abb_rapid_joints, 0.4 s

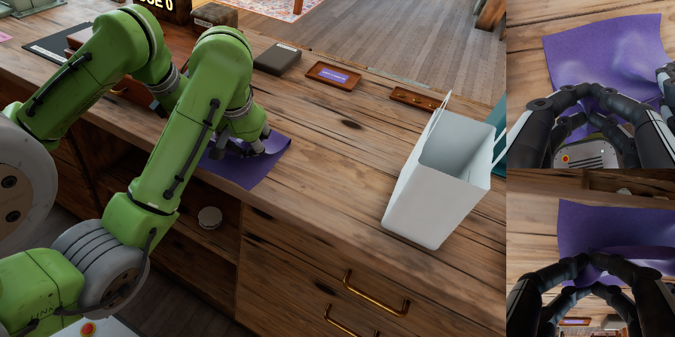R joints 6 -32 80 87 132 141 25, 491 -213 973, 43 7 -90, -14 99 0, 0, tips 18 -8 145, 18 7 145, -18 6 145, -18 -5 145. L joints -45 -10 74 65 32 -131 163, 483 -108 976, 47 -10 -88, -21 -98 -1, 0, tips 18 5 147, 18 -6 148, -18 -11 146, -18 5 147. Torso joints 650. Camera 51 -458 1414, 63 32 -71, 51 -86 7
T_ROB_R: MoveAbsJ [5.9,-31.7,80.0,86.8,131.7,141.4,24.7], vmax, fine, tool0;
T_ROB_R: g_MoveTo 0.0;
T_ROB_R: Set_thumb [17.9,-7.9,145.3];
T_ROB_R: Set_index [18.4,7.2,145.2];
T_ROB_R: Set_middle [-18.4,6.2,144.6];
T_ROB_R: Set_ring [-18.4,-5.5,144.9];
T_ROB_L: MoveAbsJ [-44.8,-9.6,73.9,65.1,31.7,-130.9,162.7], vmax, fine, tool0;
T_ROB_L: g_MoveTo 0.0;
T_ROB_L: Set_thumb [18.4,4.9,147.2];
T_ROB_L: Set_index [18.4,-5.8,148.0];
T_ROB_L: Set_middle [-18.4,-10.7,146.5];
T_ROB_L: Set_ring [-18.4,4.5,146.6];
Set_torso [650.4];

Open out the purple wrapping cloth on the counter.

T_ROB_R: Set_thumb [18.0,-1.7,142.6];
T_ROB_R: Set_index [18.4,-2.6,140.6];
T_ROB_R: Set_middle [-18.4,-2.5,140.7];
T_ROB_R: Set_ring [-18.4,3.1,141.3];
T_ROB_L: Set_thumb [18.4,-6.5,141.7];
T_ROB_L: Set_index [18.4,11.4,139.6];
T_ROB_L: Set_middle [-18.4,3.3,141.1];
T_ROB_L: Set_ring [-18.4,-9.6,140.1];
